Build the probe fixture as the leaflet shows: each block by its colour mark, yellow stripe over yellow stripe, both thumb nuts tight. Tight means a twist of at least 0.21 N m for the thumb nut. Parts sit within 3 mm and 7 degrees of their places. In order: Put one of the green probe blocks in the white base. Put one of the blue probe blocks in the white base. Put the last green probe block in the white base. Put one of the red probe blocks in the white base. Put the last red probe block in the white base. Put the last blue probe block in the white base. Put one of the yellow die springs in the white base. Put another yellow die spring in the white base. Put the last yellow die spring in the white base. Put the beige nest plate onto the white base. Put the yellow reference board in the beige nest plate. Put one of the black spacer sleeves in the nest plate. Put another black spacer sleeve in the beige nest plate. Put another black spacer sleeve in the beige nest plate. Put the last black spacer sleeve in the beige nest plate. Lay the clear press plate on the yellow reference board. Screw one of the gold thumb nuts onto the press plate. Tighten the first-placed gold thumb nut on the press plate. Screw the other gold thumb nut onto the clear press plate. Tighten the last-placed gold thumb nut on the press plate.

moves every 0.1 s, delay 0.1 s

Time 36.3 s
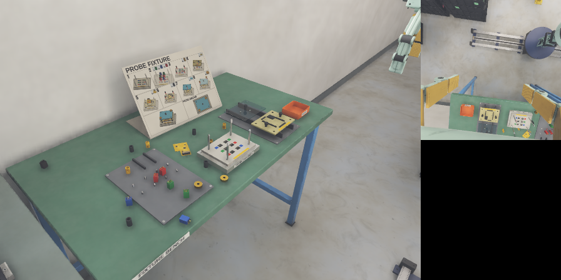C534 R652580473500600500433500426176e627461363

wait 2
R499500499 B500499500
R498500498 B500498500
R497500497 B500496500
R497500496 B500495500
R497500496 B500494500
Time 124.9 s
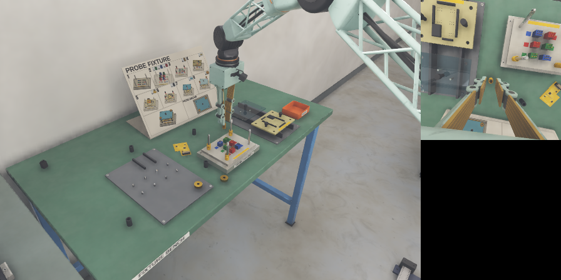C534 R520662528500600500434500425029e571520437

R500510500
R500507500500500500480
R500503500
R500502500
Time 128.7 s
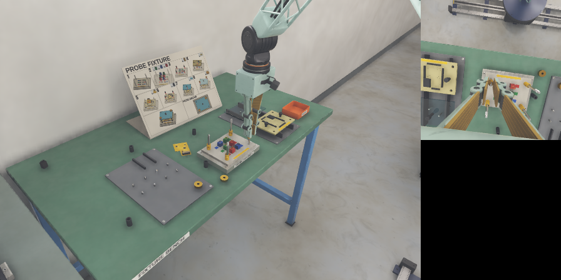C534 R543651489500600500433500425015e583484416

R500512500501500500504
R500505500
R500502500
hold
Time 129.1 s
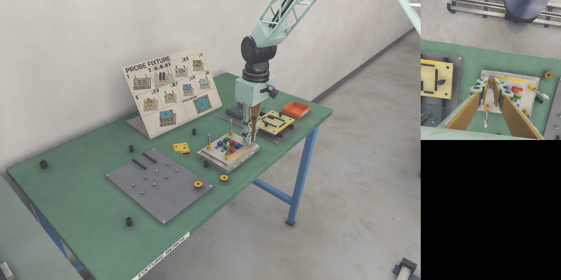C534 R543659489500600500433500425015e582487418

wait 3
R500500500500500500514
R500500500500500500509
hold
hold
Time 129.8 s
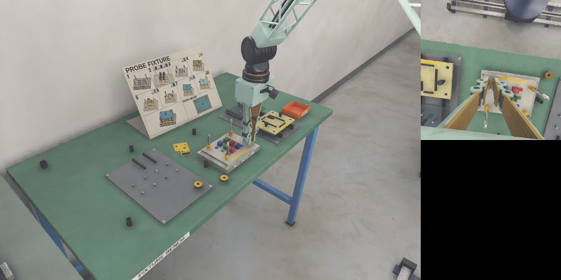C534 R543659489500600500433500425015e582487418

hold
hold
R500494500
R500483500
R500469500
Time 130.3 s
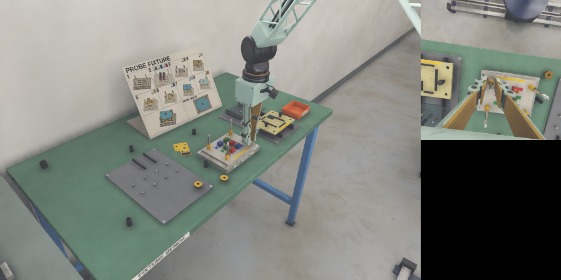C534 R543658489500600500433500425024e582487418

R500458501
R504460506500504500540
R510473513500512500540
R515490520499520500540
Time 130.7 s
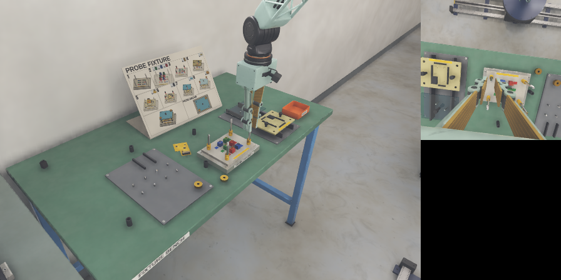C534 R543642490499600502432501427024e586479411

R518502524499527500540
R520508525499530500540
R521511527500531500540
R521510528500531500540
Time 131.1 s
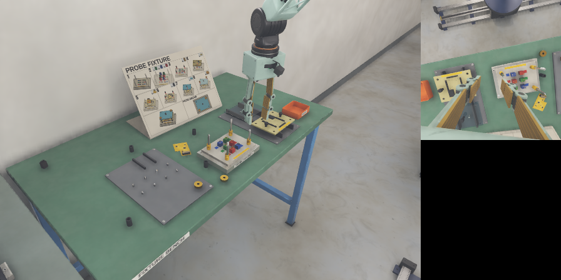C534 R550641499499600500410500457064e590481417

R521510529500531500540
R522510529501531499540
R522510528501531499533
R521510528501530500500
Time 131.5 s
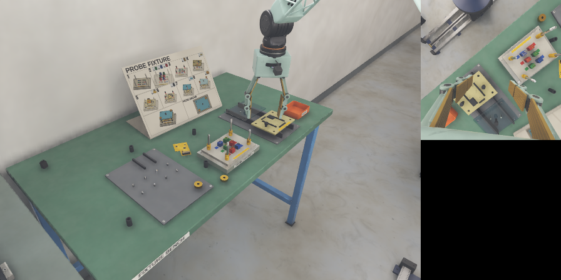C534 R560645512500600499400500504117e595489426

R522511529501530500500
R519509526502529500500
R515507521502527499500
R512507515501521499500
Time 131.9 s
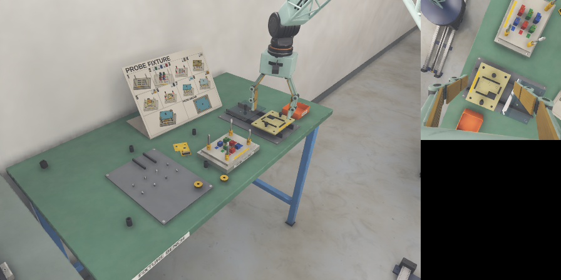C534 R569649524499600499413500548136e600496434

R509510513501512500500
R507512509502505500500
R504511505
R501507501
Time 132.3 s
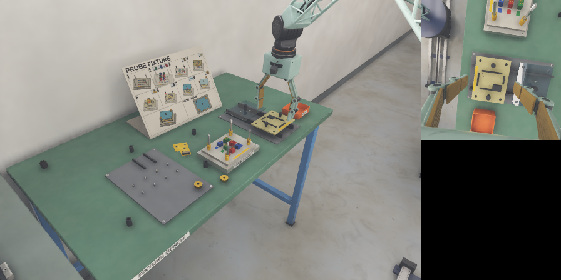C534 R573654530500600499425500567136e602501438

R500503501501500500500
hold
R500500500
hold
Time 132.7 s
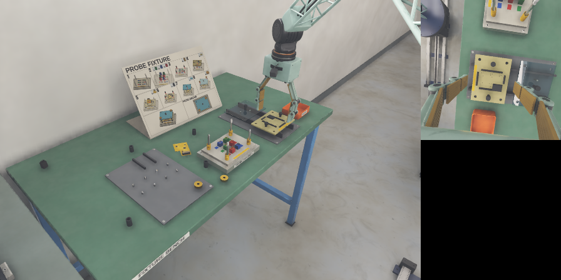C534 R573655530500600500426499567136e602502438

R500504500
R500512500
R500518500
R500519500
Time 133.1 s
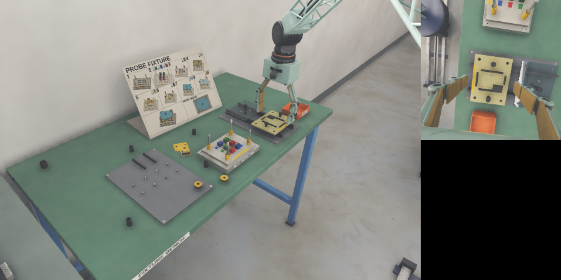C534 R573659530500600500425500567136e602503439

R500515500
R500511500
R500506499500500499470
R500503499
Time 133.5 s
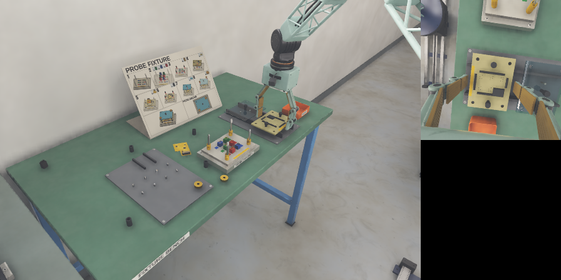C534 R573665530500600500425500567136e601507441

hold
hold
hold
hold
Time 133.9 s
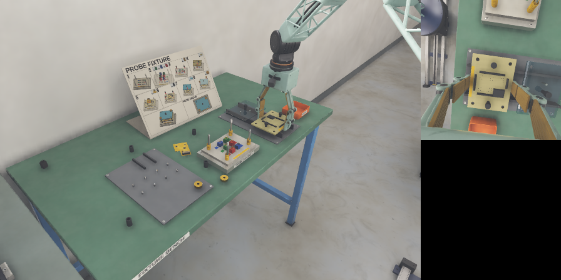C534 R573665530501600500425500567119e600507442

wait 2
R500490500
R499478499
R496464496
R492458493
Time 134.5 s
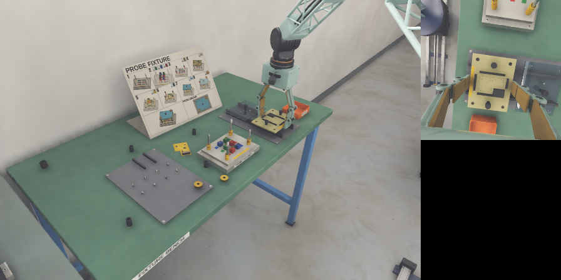C534 R573663530501600500425500567119e601505440

R483461485
R474468477
R467480471
R465489467
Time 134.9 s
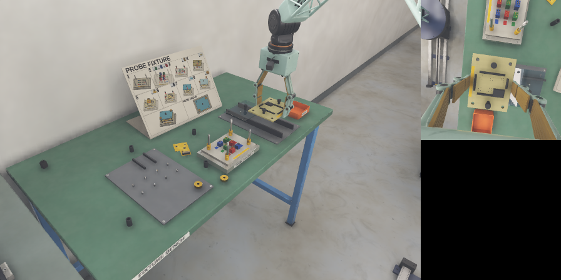C534 R566645524500600501426499567119e599493431

R463494467
R462496466
R463496466
R463496467
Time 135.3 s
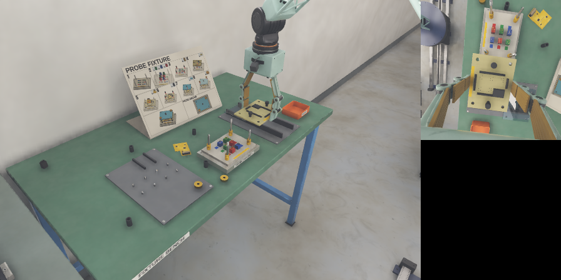C534 R553642511501600501426500567119e590487422

R463496467
R464496467
R467497469
R470498473
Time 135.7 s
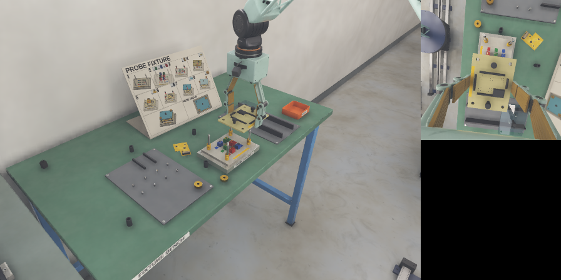C534 R535640494501600501425500567119e581483413

R477502479
R484506485
R491509492
R496508497
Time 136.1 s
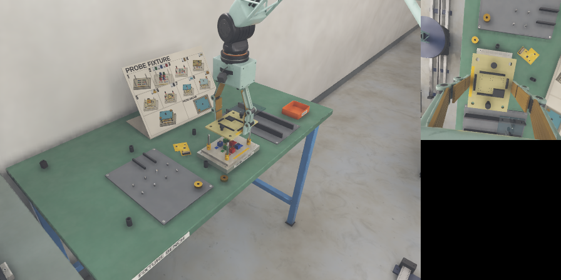C534 R524642485501600501425500567119e575482408

R499505500
hold
R501499500500500501500
hold
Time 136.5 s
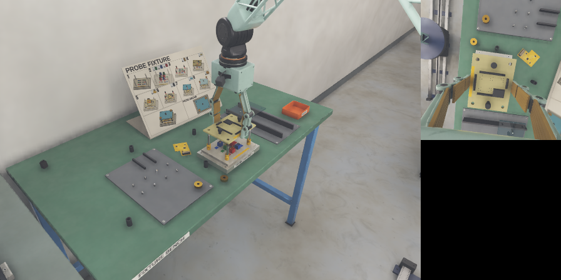C534 R523644484501600500425500567119e574483409

hold
R500504500
R500508500
R500511501
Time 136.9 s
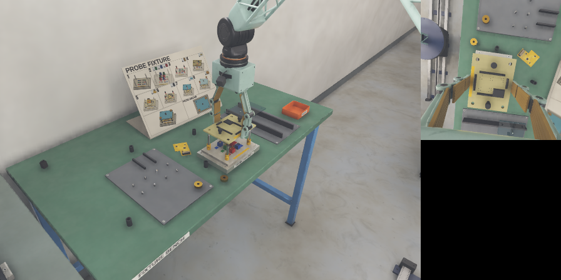C534 R524644484500600500425500567119e574483409

R500510501500500499500
R500511500
R500513500
R500517500
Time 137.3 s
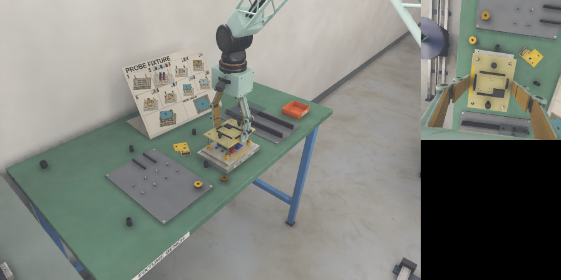C534 R524650484501600500425501567119e572486411

R500520500
R500517500
R500510500
R500504499
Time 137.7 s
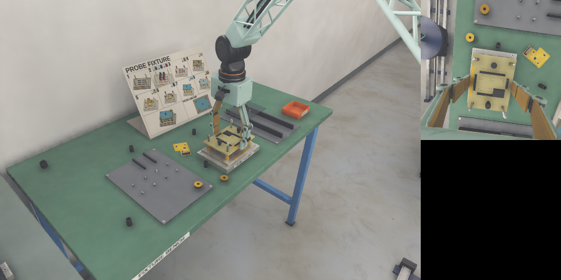C534 R523658484501600500425501567119e570491414

hold
hold
hold
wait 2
R500501500500500500514
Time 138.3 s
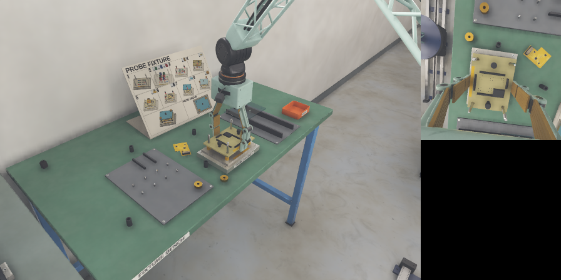C534 R523658484501600500426500567119e570491414

R500501500500500500513
hold
hold
hold
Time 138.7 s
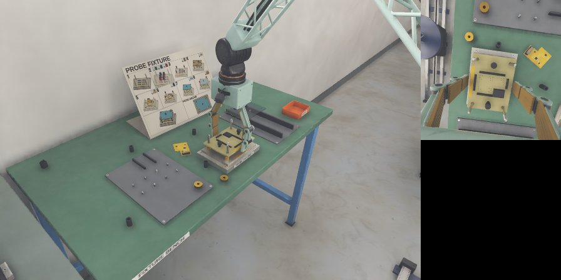C534 R523659484501600500425500567132e570491414

hold
R500494500
R499482500
R494470500
R486462499
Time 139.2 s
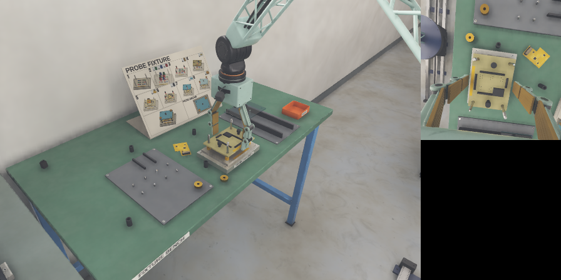C534 R523656484501600500425500567132e571489413

R478466498500503500460
R472476498500508500460
R468488499499514499460
R466497499499517500500
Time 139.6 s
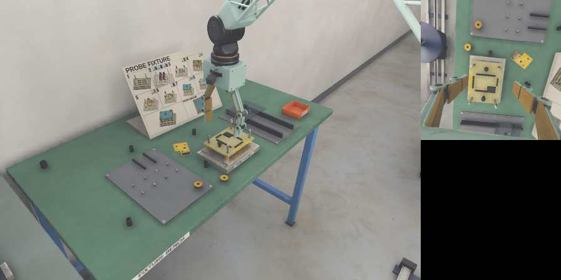C534 R515641483500600501429499571132e570484407

R463502498500519501500
R462504498500519501500
R463506498501519501500
R468508498501518501500
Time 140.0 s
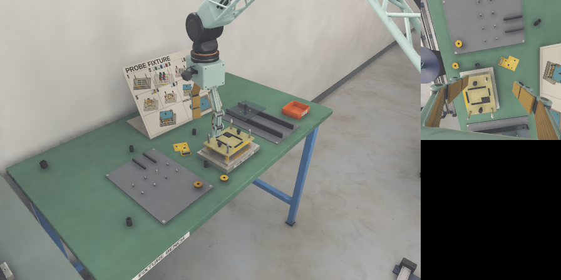C534 R499641482501600499452501588132e561491407

R472514498501513502460
R473524499500506502460
R478531499500501502460
R486529499501500502460
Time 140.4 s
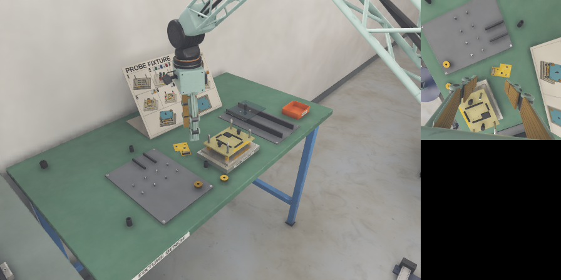C534 R486647481502600499470501595078e552499408

R494521500501500502460
R498516500501500501473
R500510500
hold
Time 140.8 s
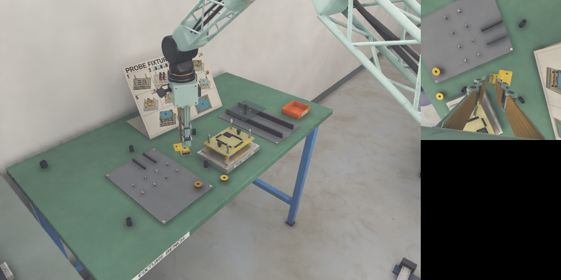C534 R482658481501600499471501596023e548506410

hold
hold
hold
R500508501
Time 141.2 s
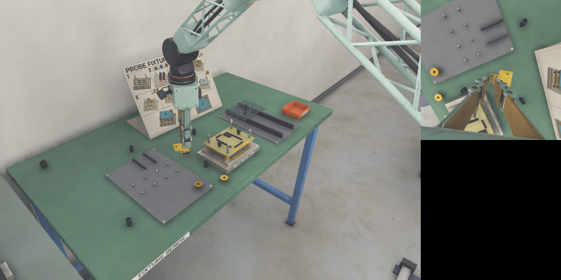C534 R482658481500600500470500596022e548506410

R500516501
R500521501
R501518500500499501500
R501513500
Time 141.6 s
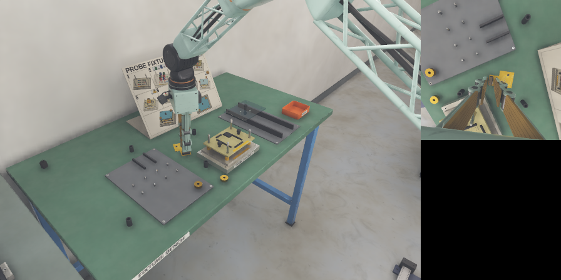C534 R482664481501600500470500596022e547509412

R500509500500500501478
hold
R500502501
hold
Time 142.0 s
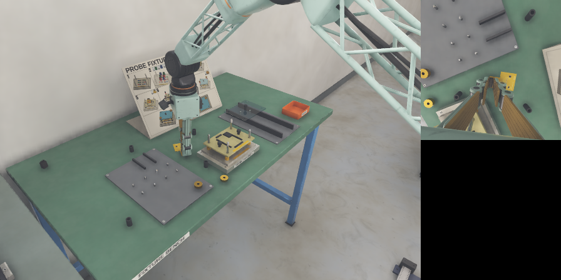C534 R482668481500600500470500595011e546511413

R500501500
hold
hold
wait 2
R500489500
